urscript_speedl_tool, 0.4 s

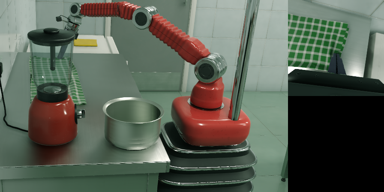R -412 675 2121, -35 93 -10, -28 0 96, 2. Camera 693, 3 38 92, 100 -7 0

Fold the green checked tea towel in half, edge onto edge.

speedl(in_tool([0.001, 0.017, -0.047, 0.00, 0.00, 0.00]), a=5)
rq_move(255)
